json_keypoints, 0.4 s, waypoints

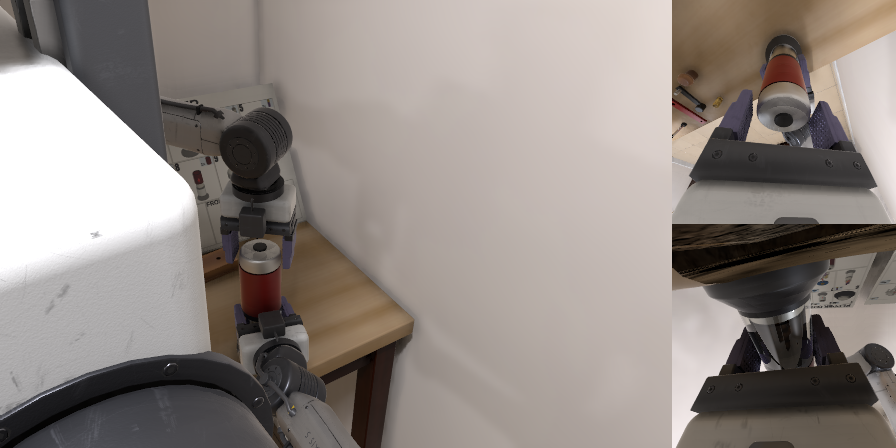R 370 307 76, 33 94 -8, -94 33 0, 59. L 370 305 198, 0 0 -100, 73 -69 0, 71. Base. Camera 29 -279 692, 53 65 -55, 79 -61 5
{"right": {"points": [331.2, 194.0, 86.4, 407.8, 294.0, 76.4, 332.8, 320.0, 76.3]}, "left": {"points": [369.1, 305.0, 317.6, 402.4, 273.7, 197.7, 336.6, 336.1, 197.5]}, "base": [0.0, 0.0, 0.000]}

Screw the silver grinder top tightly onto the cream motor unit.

{"right": {"points": [330.3, 194.0, 83.6, 401.9, 295.9, 73.4, 336.0, 318.4, 73.5]}, "left": {"points": [369.1, 305.0, 317.7, 391.2, 292.0, 197.8, 347.8, 318.2, 197.6]}, "base": [0.3, 0.0, 0.000]}
